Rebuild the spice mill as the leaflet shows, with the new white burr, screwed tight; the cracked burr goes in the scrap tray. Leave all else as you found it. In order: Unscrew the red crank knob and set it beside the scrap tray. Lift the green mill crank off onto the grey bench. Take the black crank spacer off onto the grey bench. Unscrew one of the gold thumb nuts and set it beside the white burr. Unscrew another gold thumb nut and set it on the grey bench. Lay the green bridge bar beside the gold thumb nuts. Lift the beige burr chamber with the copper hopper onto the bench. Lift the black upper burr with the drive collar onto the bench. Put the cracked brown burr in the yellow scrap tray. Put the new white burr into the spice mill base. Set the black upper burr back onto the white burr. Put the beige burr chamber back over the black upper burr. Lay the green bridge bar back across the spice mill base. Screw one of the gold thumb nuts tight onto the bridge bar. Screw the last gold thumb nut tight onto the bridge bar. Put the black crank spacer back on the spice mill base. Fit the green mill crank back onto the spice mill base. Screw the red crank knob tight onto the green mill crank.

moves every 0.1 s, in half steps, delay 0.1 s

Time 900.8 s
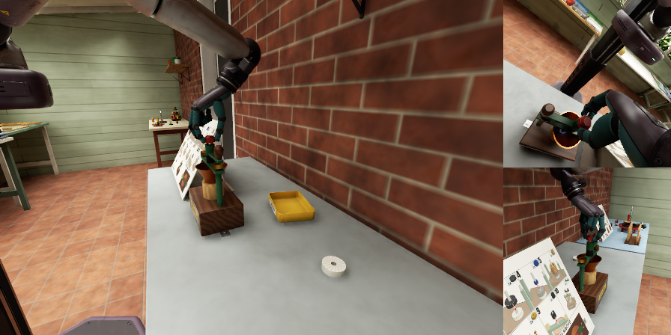C518 R469528407501600501408501462022t515528624i523565625m506565625r490543556l478541551e434446361

R496498501498358499500
R496498501498358499500
R496496501498358499500
R496496501498360499500
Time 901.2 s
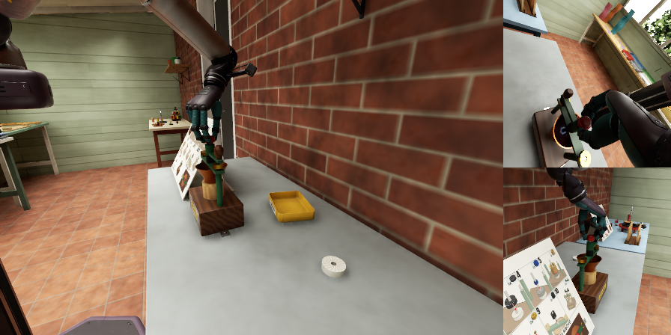C518 R469527407500600501464501407022t515528624i523565625m506565625r490543556l478541551e434435369

R496498499498360499500
R496498499498360499500
R496498499498360499500e455446444
R496498499498360499500
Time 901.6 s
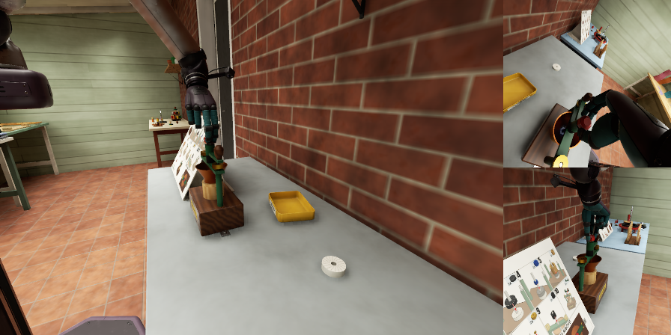C518 R469527407500600500543500410022t515528624i523565625m506565625r490543556l478541551e429425365

R499498497500362500500e440456418
R499498497500362500500
R499498497501360498500e429468411
R498498499501360498500
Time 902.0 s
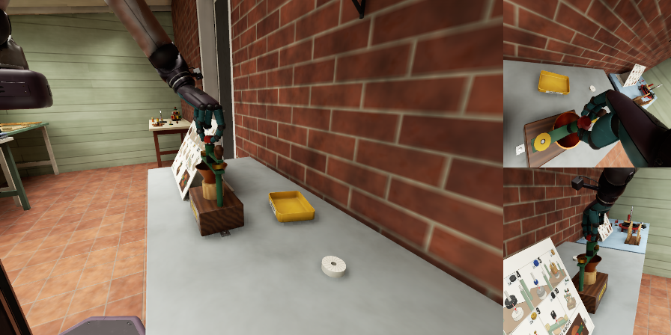C518 R469527407499600499595500468022t515528624i523564625m506564625r490543556l478541551e420417354

R498498499503364499500e438466449
R498498499502368501500
R500498500502372501500
R500498500503374499500
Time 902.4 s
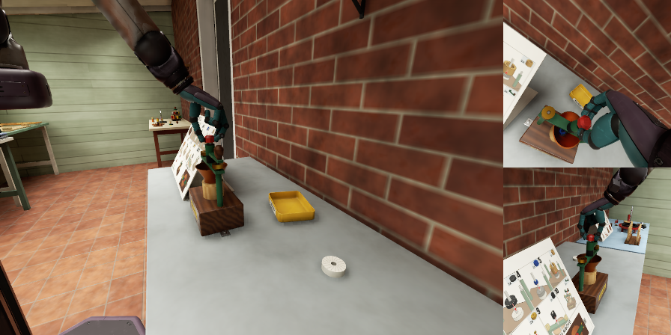C518 R468527407500600499590501544022t515528624i523565625m506564625r490543556l478541551e410411346

R502496501503372499500
R500496500502368501500
R500496500501364503500
R498498499499362502500
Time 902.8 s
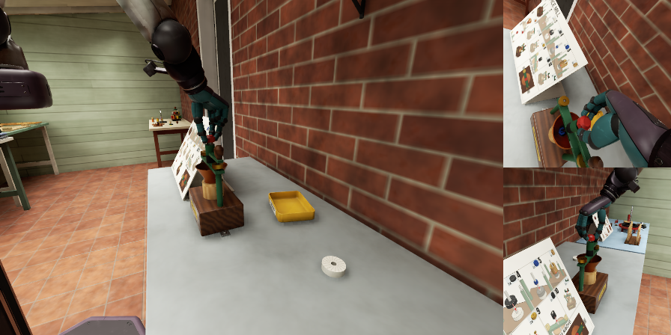C518 R468527407501600500535500594022t515528624i523564625m506564624r490543556l478541551e412405358

R498498499499360502500
R497498501499360502500e562562549
R497498501499362502500
R499498502499362502500
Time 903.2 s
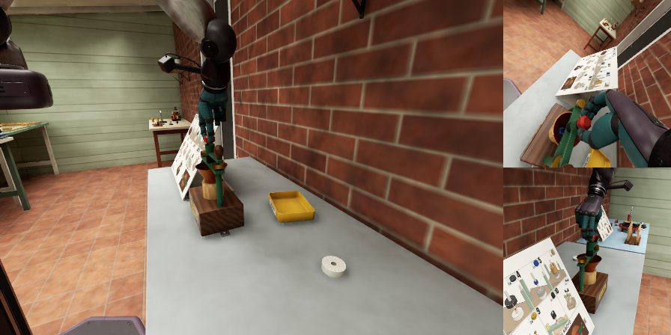C518 R469527406501600500457500590022t515528624i523564625m506564624r490543556l478541551e422413364

R497498501499362502500
R497498501497360501500
R497498501497360501500
R497498503497360501500
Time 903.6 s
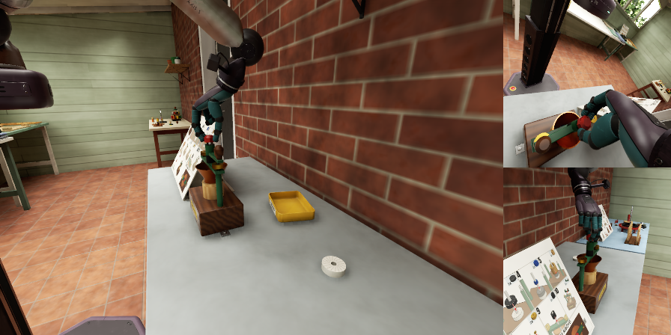C518 R469527406501600501405501532022t515528624i523564625m506564624r490543556l478541551e430422375

R497498503497374501500e512512556
R495498503499394502500e512524502
R495500503499414502500e515552446
R495500503499426502500t499520494i499492498m500494498e518588407
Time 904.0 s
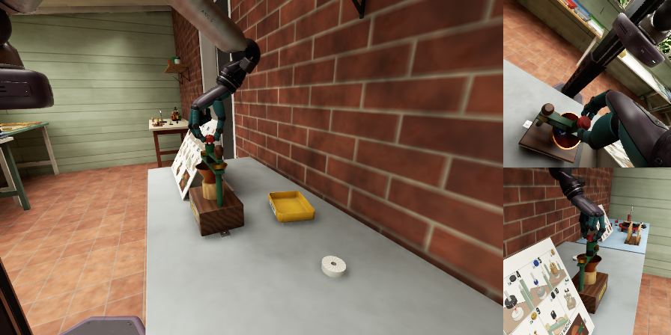C518 R469527407500600500407500463022t516527624i523564625m506564624r490543556l478541551e432424383

R497498501500440500500t499510497i500496499m500497499e517604405
R497498501501460498500t500501500i500501500m500501500e513594426
R497498501499478497500t500498500i500503500m500503500
R497498501499492497500t500497500i500505500m500505500e503534482
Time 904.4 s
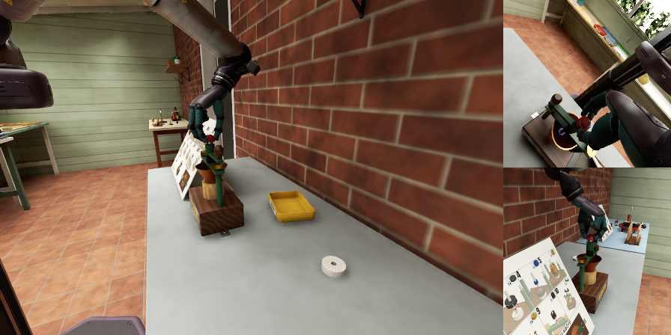C518 R469527407499600500424500434024t516526625i524565625m506564625r490543556l478541551e434438369

Rt499491499i500510500m500511500r500499502l500499502
Rt499492500r500500504l500499504
Rt500495500m500506501r500499504l500499503
Rt500499500r500498506l501498503
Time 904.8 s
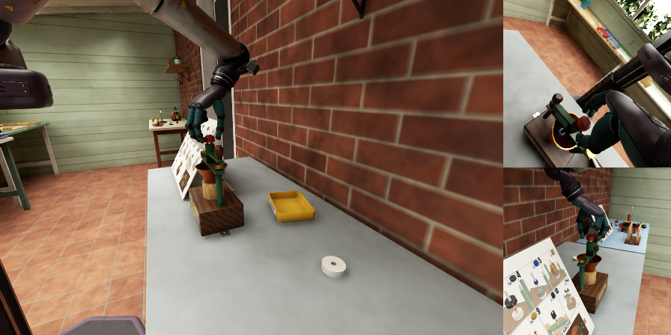C518 R469527407500600500426500433042t515518624i524574625m506575625r490543559l478540554e435442366

R497500501500508500500r500498505l501498503
R497500501500544500500r500499504
R498500499501588498500m500501500
R496498499501620498500r500500502l500500502e490524453
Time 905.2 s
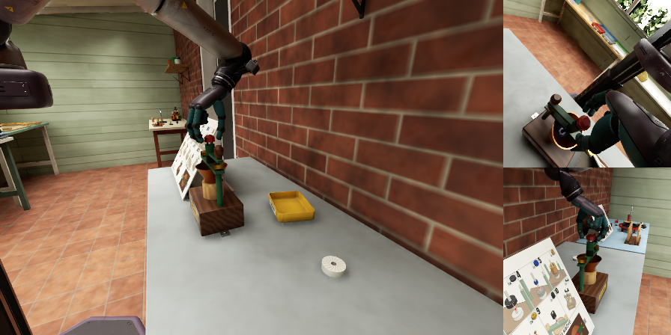C518 R469527407500600500418500443043t515518624i524575625m506575626r490541564l479538557e435443366

R497496497502634501500
R496498499502638501500
R498498499502640501500l500501501e463508411
R497498501502640501500
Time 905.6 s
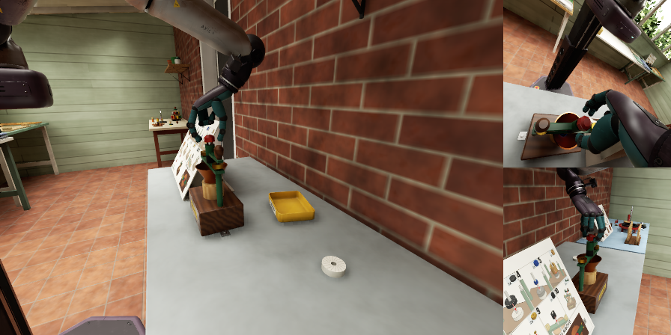C518 R469527406500600500401500514043t515518624i524575625m506576626r490540566l479538559e432446357

R497496501502640501500
R498496499502640501500e429474398
R498496499503640499500
R496496499503640499500
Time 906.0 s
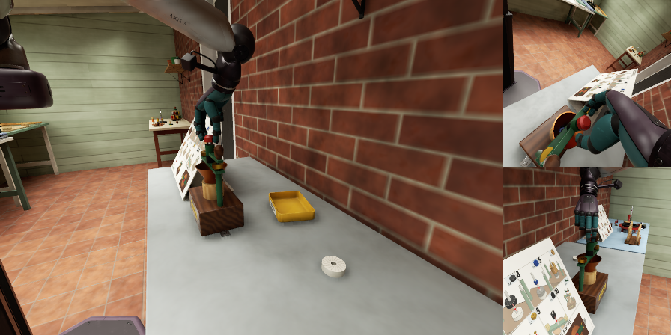C518 R469527407500600499442501581043t515518624i524575625m506576626r490540566l478539560e423443341

R496496501503640499500
R496496501503640499500
R495498503501640498500
R495500503501638498500
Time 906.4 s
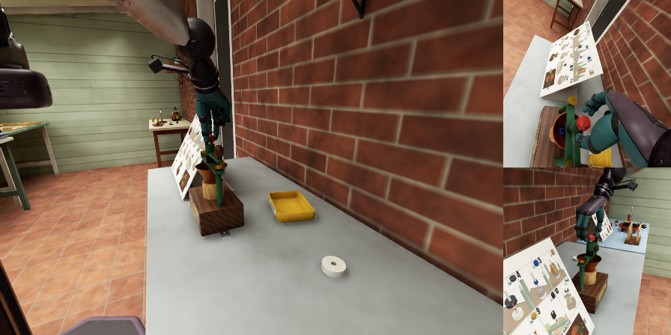C518 R469527407499600499518501598043t515518624i524575625m506576626r490540566l478539560e411432331

R493500502501634498500
R496498499501624498500
R499494497499616496500
R501492496499608496500
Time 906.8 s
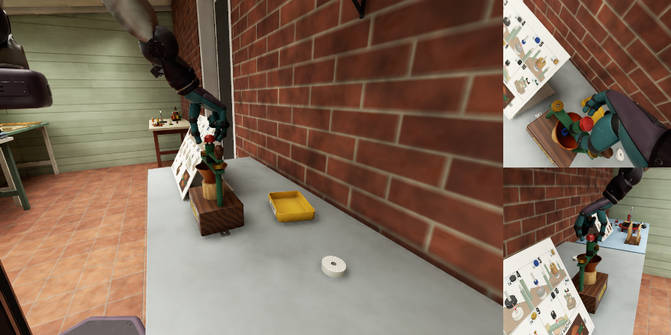C518 R468528408498600500580502560043t515518624i524575625m506576626r490540566l478539560e410406351

R502492494497602495500
R502492494497598497500e486464707
R499492496497590497500
R499492497497572497500
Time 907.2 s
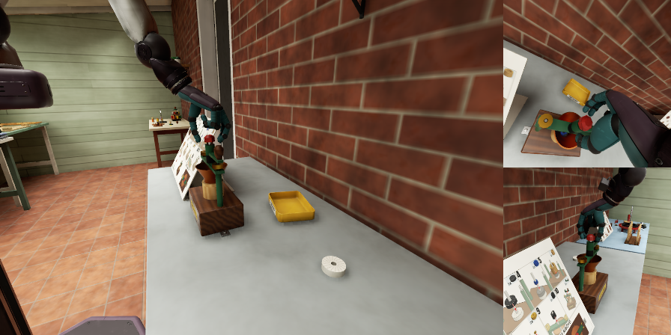C518 R468528407499600501600501505043t515518624i524575625m506576626r490540566l478539560e411395386

R499494497496556499500
R499496497496544499500
R497498497498540499500
R496500499498538499500
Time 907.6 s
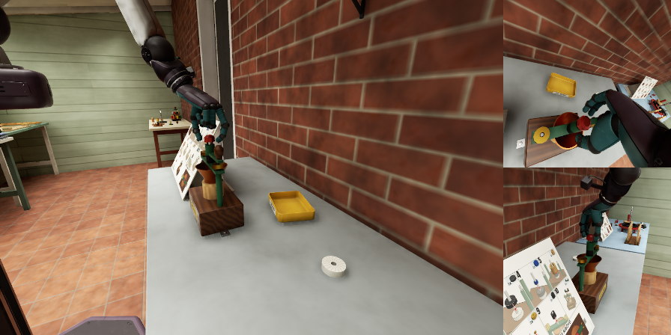C518 R469527407500600500596500472043t515518624i524575625m506576626r490540566l478539560e407394409

R498498499498538499500
R500498500498538499500e471526592
R501496503501544498500e491512537
R500498500501554498500e516500476
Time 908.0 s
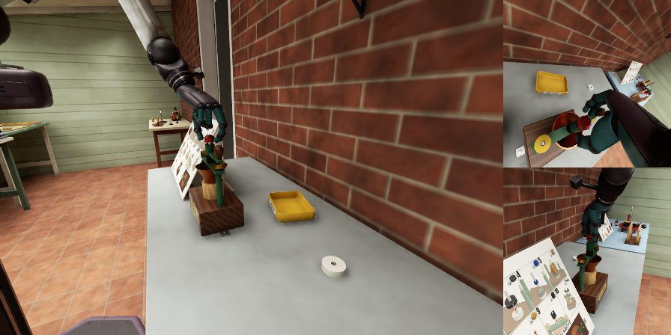C518 R469527407500600500588500452043t515518624i524575625m506576626r490540566l478539560e402398426

R497500497500562500500
R495500494501566503500
R497500497501584503500
R496500499502606501500
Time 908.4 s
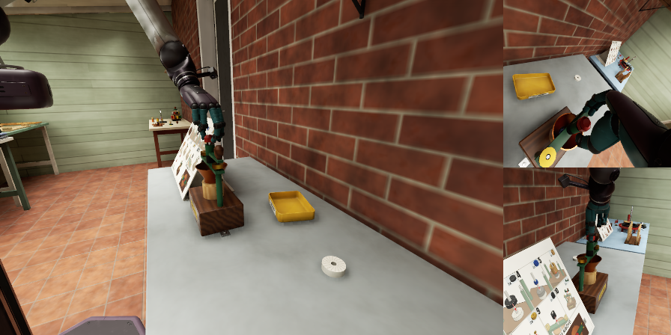C518 R469527407501600500566499425043t515518624i524575625m506576626r490540566l478539560e405398423

R496502501501626503500
R493502502501634503500
R495502503501638503500e576562450
R496502501501638503500e586566412
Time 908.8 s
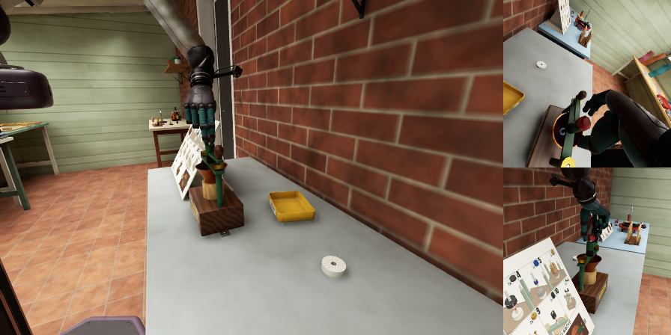C518 R469527407501600500501500400043t515518624i524575625m506576626r490540566l478539560e412404420

R499500497500640500500e588570379
R500498494500640500500e580574359
R500498494500640500500e565576353
R500498494500640500500e549576343
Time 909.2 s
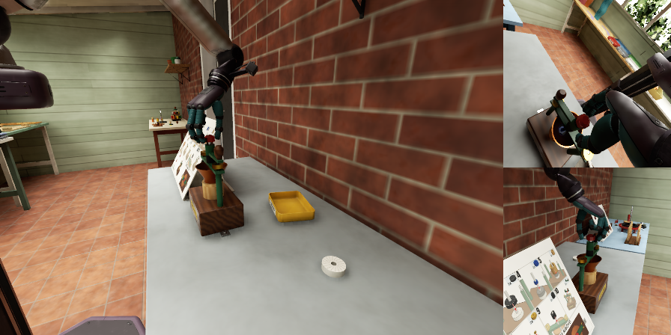C518 R468527408500600500429500429043t515518624i524575625m506576626r490540566l478539560e426415404

R500498494500640500500e532574338
R500498494500640500500e513572330
R500498494500640500500e492566326
R499498496500640500500t500502500i500499500m500497499e471562323
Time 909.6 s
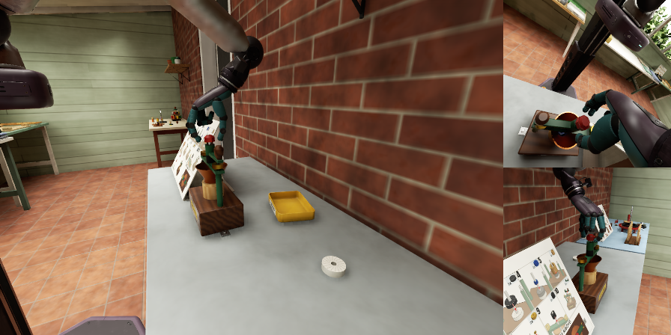C518 R469527407500600500400500501043t515518624i524575625m506576626r490540566l478539560e432426378

R499496497502612501500t500512500i500489500m500488499e467550358
R499496497502574501500m500488500e473534406
R498498499t500511500i500489500m500489500
R497500501500514500500t500502500i500499500m500501500
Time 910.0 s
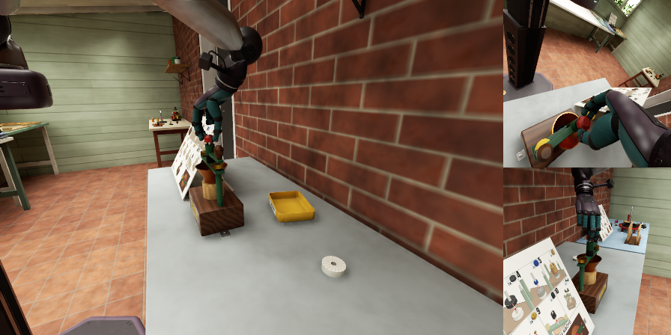C518 R469527406500600500418500557025t515527624i524566625m506566625r490540566l478539560e428435354

Rt501507498i499499499m500498498r500500499l501500499
Rt502515495i499496498m500495497r500500497l501500497
Rt502518494i499492498m500492497
Ri499492498r500500497
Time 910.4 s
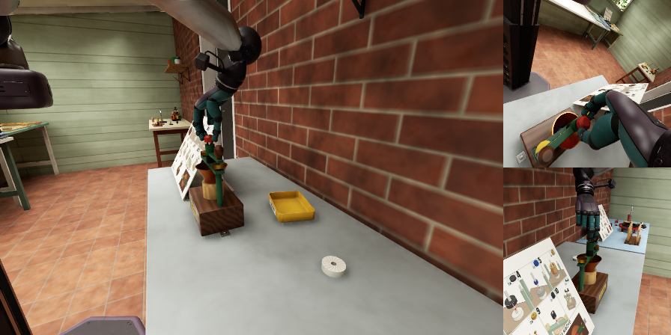C518 R469527407500600500420500559023t515528624i524566625m506566624r490540564l479539558e427436352

R496498501501486498500t502517495i499490498m499491498r500500497l501500498e504510501
R496500501501446498500l501500498
R496500501501404498500r500500497l500500498
R496500501498376499500m500493497r500500497l500500498
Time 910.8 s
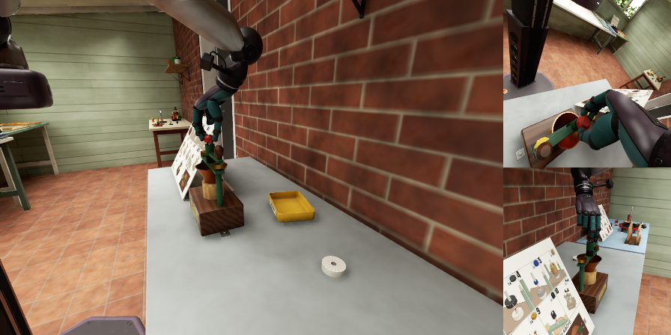C518 R469527407500600501411500546021t516528624i524565625m505564625r490540561l480539555e428437353

R498500499498366499500
R498500499498362499500t500518494r500501497l500501498
R498498499498360499500
R498498499498360499500e506476548
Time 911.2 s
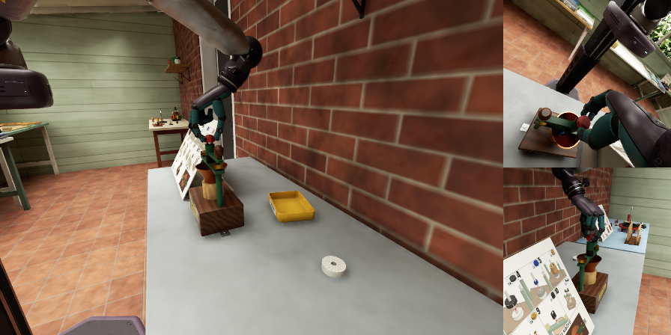C518 R469527407500600501404501472021t516529624i524565625m505564624r490541558l479540553e433438365

R498498499498360499500r499501499l500501499
R498498499498360499500
R498498499498360499500
R498500499498362499500t500517495i498491497r500501499l500501499
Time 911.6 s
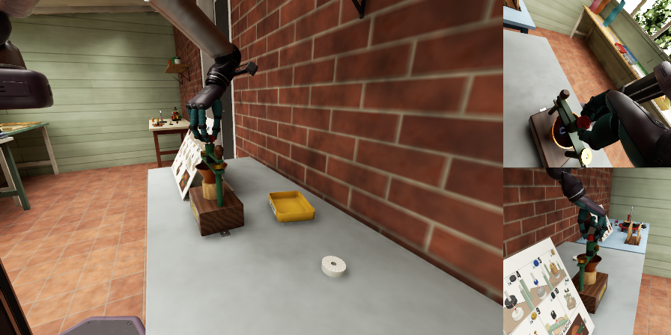C518 R469527407500600501454501411021t516529624i524565625m505564624r490542557l478541552e433433371

R498500499498362499500e472448475
R498498499498362499500
R498498499500362500500
R498498499500362500500
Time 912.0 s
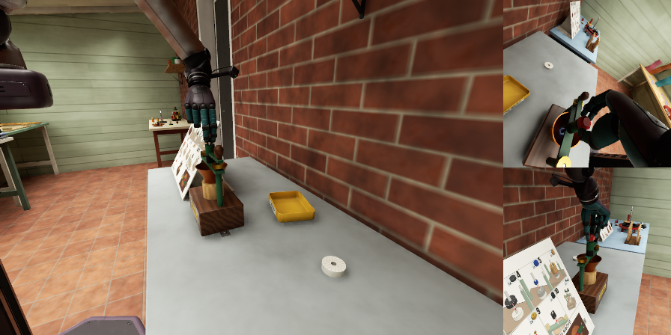C518 R469527407500600500532500405021t514529624i524564625m505564624r490542556l478542551e429424369

R498498499500362500500e445454428
R498498499501362498500
R498498499501362498500e435468413
R498500499501362498500
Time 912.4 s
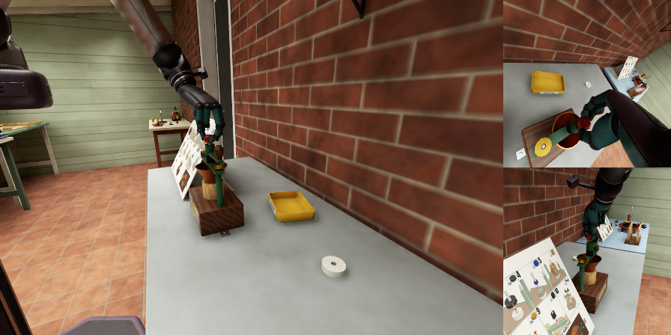C518 R469527407500600500590500457021t514528624i524564625m505564624r490542556l478542551e421415358

R498500499500362500500e438474430
R498500499500362500500
R498500499503362499500
R500498500503360499500
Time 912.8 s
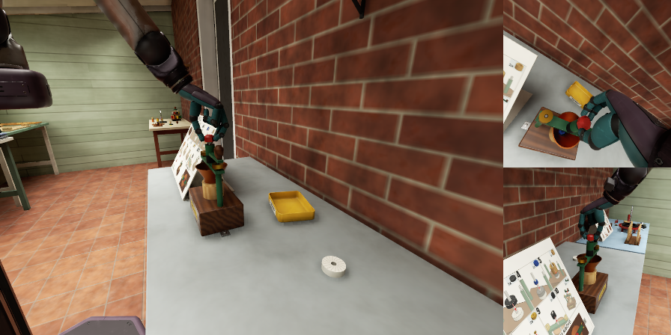C518 R468527407500600499594501535021t514529624i524564625m505564624r490542556l478542551e411410347

R499498502503360499500t503518495m501493498r500501500
R499498502502362501500
R500500500501362503500
R498500499499362502500
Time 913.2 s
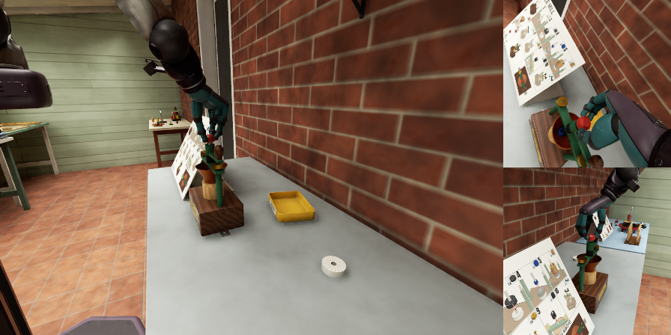C518 R469527407501600500540500592021t515528624i524564625m506564625r490543556l478542551e411405356

R497500501499362502500
R497500501499362502500
R497500501499362502500
R497500501499362502500e559562567
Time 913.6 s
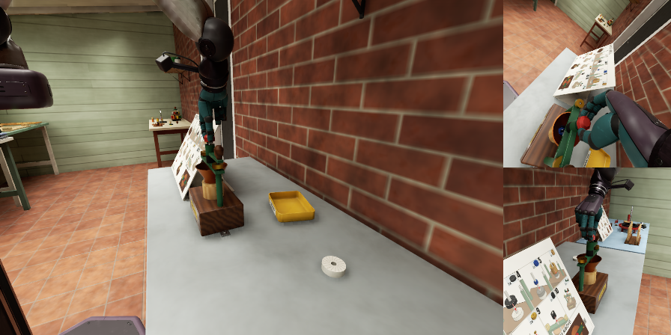C518 R469527407501600500462500592021t515528624i524564625m506564625r490543556l478542551e421413361

R497500501499362502500
R497500501499362502500
R497500501497362501500
R499500502498362499500
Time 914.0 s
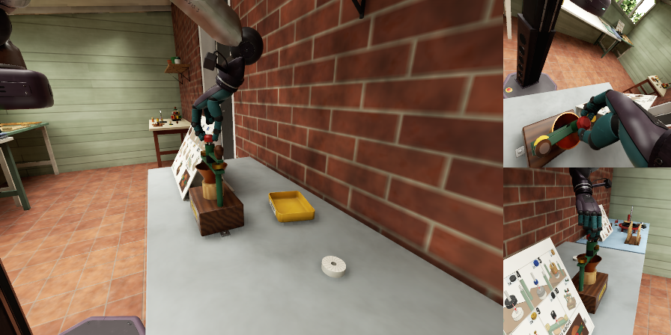C518 R469527406500600501407500537021t514528624i524564625m506564625r490543556l478542551e429422372

R499500502498368499500
R497500503499388502500e509514530
R497500503499408502500e513540471
R497502501499422502500e519578420
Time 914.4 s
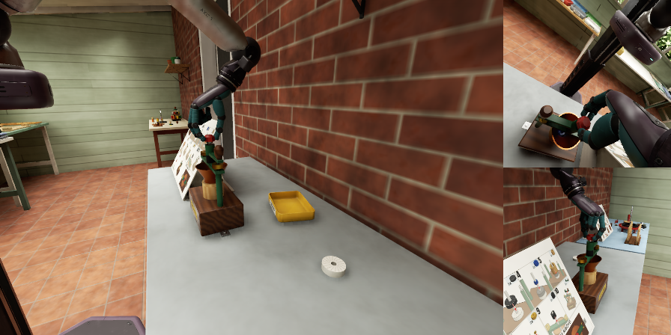C518 R469527407500600500406500466021t515528624i524564625m506564625r490543556l478542551e432424383

R497500501501436498500e517596405
R499498502e511578430
hold
R499500502499496497500
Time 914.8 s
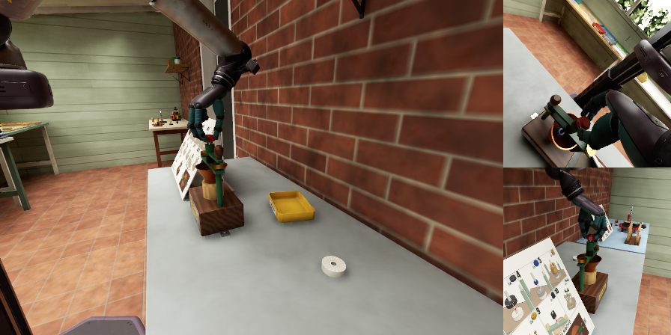C518 R469526407499600500423500436021t515528624i524564625m506564625r490543556l478542551e434436370

hold
hold
R497490501
R497480501t502516495i498493498m500494498
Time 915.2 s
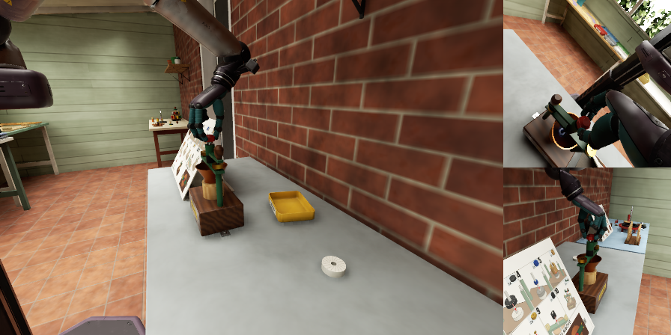C518 R469527407500600500423500436021t515528624i524564625m506564625r490543556l478542551e434438369

R497468501t501514496m500495498
R498466499t501513496i498494498
R496474499t501512497m500495498
R498484499t501511497
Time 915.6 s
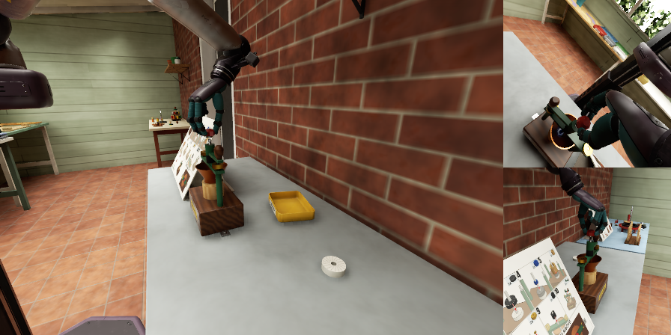C518 R469522407500600500423500436021t515529624i524565625m506565625r490543556l478542551e434435369

Rt501510497i498494498m501496498
hold
Ri498495499
Ri499495499
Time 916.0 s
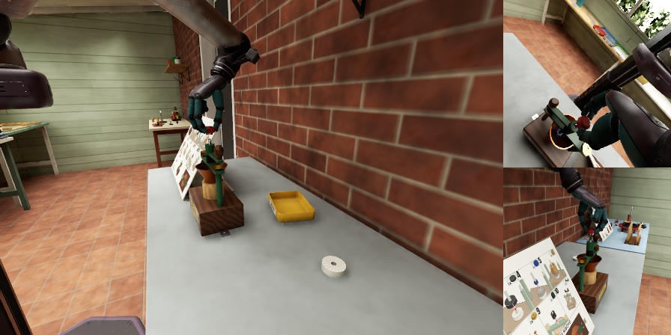C518 R469521407500600500423500436022t515528624i523565625m506565625r490543556l478542551e433434369

R507500511500516500500t501510498m500496499e506518506
R526504531500544500500t500509498e516538524
R545518552500576500500e525566539
R559534565500602500500
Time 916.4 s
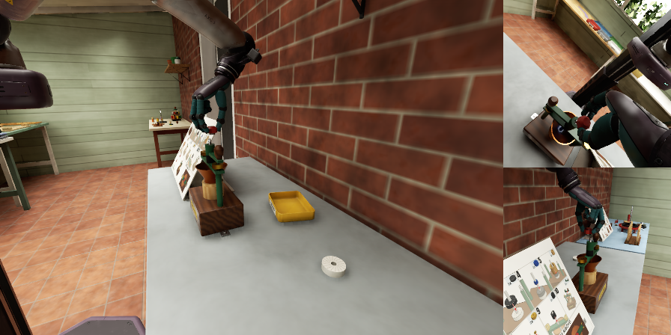C518 R471521410500600500415500447022t516528624i524565625m506566625r490543556l478542551e434437370

R563556568500616500500
R558576564500624500500
R552592560501626498500
R549604557501628498500
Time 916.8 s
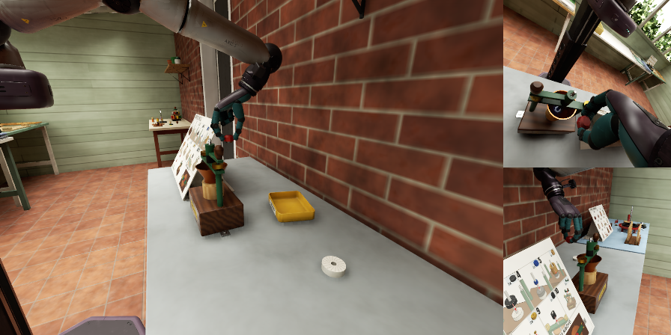C518 R482531421499600499400499510022t515528624i524565625m506566625r490543556l478542551e439451378

R550608555501628498500e497580482
R552608556503628499500e492574470
R554608557503628499500e490568465
R553606558501628496500
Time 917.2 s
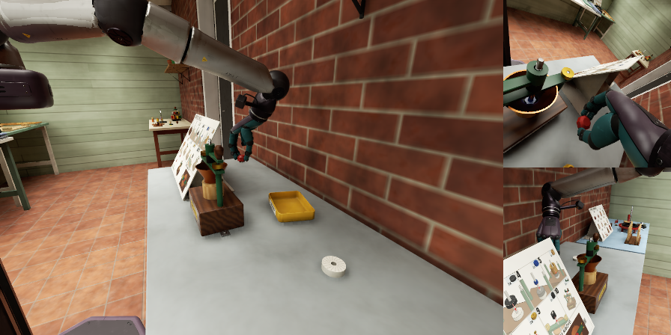C518 R490549430499600499433500574022t515528624i524565625m506566625r490543556l478542551e439465377

R552608556501626496500
R548608555501620496500
R539604544503602497500
R526598531501574496500
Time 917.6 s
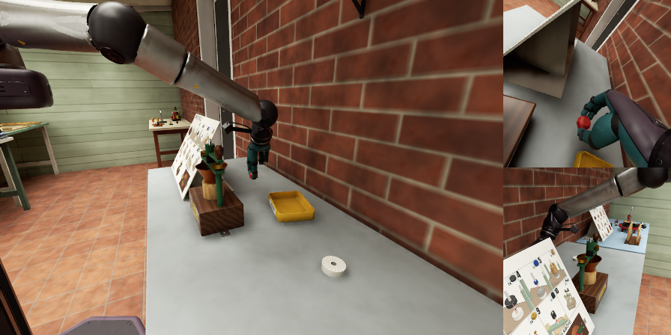C518 R499568439499600499497501600022t515528624i524565625m506566625r490543556l478542551e437473373

R514584517501544496500
R504564508
R497542501t500504499i499497499m500497499
R496522501501502498500t501500500i500500501m500499500
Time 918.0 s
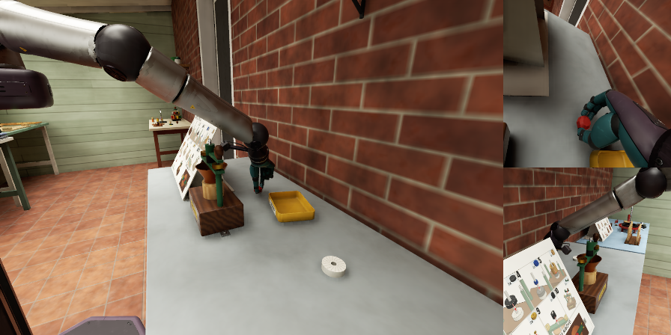C518 R502581443499600500523500597022t515528624i524565625m506566625r490543556l478542551e436481376

Rt500498500i500502500m500502500
Rt500496500i500504500m500505500
Rt499490500i500511499m500512500r500499502l500499501
Rt500490500r500500504l501498505
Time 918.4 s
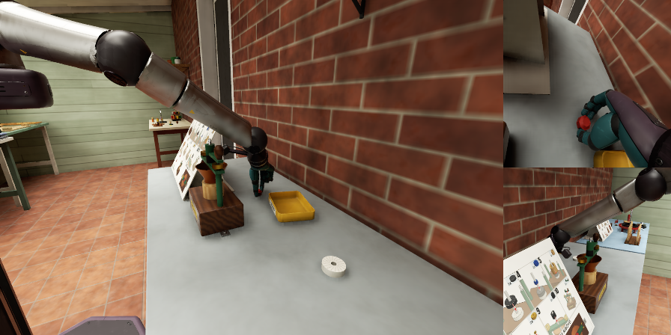C518 R502583443500600500523500597029t515525624i524568625m506569625r490543556l478542551e436483377

Rt500493500i500507500r500499504l500499503
Rm500502500r500498506l501499506
R498494499r500498505l500499504
R498474499r500500503
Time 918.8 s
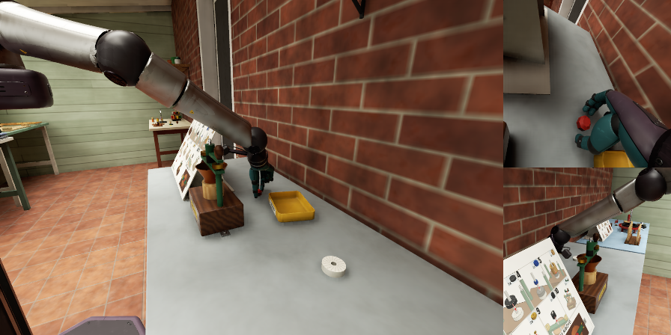C518 R502583443500600500523500597046t515517624i524577625m506578625r490541562l478540556e436483377

R498448499r500500502
R493424496500498500500r500500502l501500501
R485408487500494500500e505428456
R469400471500486500500e497422436
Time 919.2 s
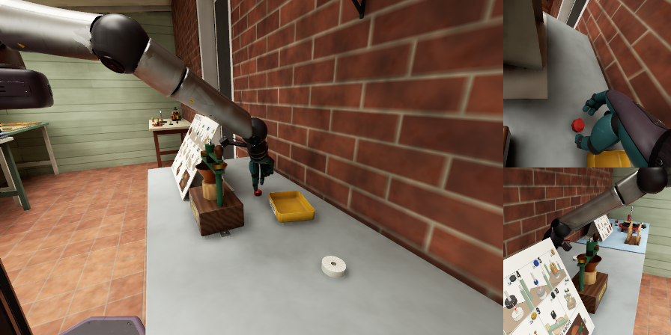C518 R502575442500600500523500597046t515516624i524577625m506578625r490541565l479539559e437477374

R454398454500476500500t500501500
R443400440500470500500m500499500
R437402434500466500500
R435404434499466502500
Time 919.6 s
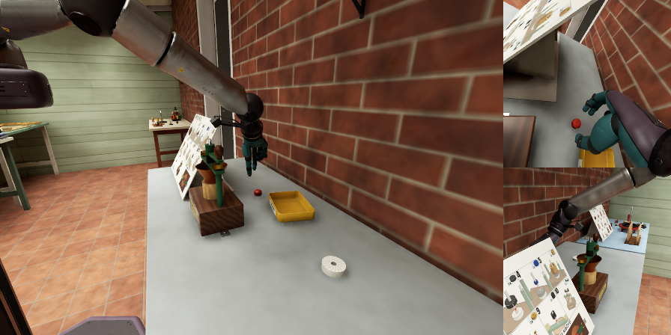C518 R495558435501600500510500599046t515517624i524577625m506577625r490541566l479539559e435464362

R435402434499466502500t500501500
R434402435499466502500t500500501
R434402435499464502500
R434402435501464503500
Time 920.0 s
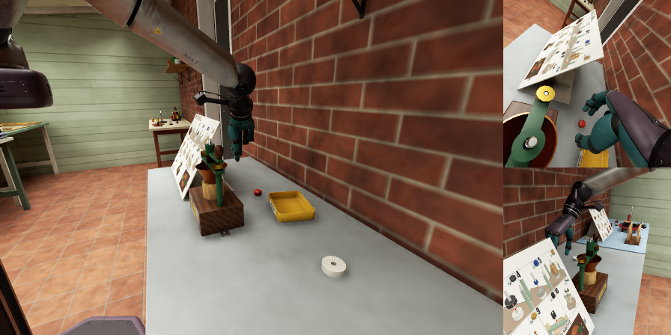C518 R484543424501600500491500600045t515517625i524577625m506577625r490541566l479539559e430451350

R437402434501464503500i500499500
R437402434499466502500t500500499e450446447
R440408437499466502500e452452453
R449446448499472502500
